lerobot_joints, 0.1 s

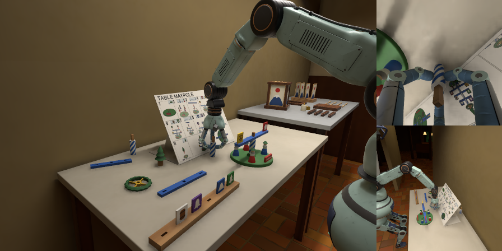R joints 15 47 82 4 42 -28, 535 -157 41, 0 0 -100, 98 18 0, 21, tips 0 -20 133, 15 9 134, -15 9 133. Torso joints 224. Base. Camera -11 609 393, 65 -72 -26, -74 -68 2
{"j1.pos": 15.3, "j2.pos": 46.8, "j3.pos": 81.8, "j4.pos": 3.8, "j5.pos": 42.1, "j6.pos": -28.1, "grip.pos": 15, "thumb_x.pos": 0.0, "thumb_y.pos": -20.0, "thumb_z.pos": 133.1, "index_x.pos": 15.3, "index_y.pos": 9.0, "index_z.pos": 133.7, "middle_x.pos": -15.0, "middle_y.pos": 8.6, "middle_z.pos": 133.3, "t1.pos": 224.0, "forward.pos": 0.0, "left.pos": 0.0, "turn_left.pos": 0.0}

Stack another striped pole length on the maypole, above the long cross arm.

{"j1.pos": 15.3, "j2.pos": 46.8, "j3.pos": 81.7, "j4.pos": 3.8, "j5.pos": 42.1, "j6.pos": -28.1, "grip.pos": 4, "thumb_x.pos": 0.0, "thumb_y.pos": -16.0, "thumb_z.pos": 130.1, "index_x.pos": 9.3, "index_y.pos": 5.0, "index_z.pos": 128.7, "middle_x.pos": -10.0, "middle_y.pos": 5.6, "middle_z.pos": 129.3, "t1.pos": 224.0, "forward.pos": 0.0, "left.pos": 0.0, "turn_left.pos": 0.0}
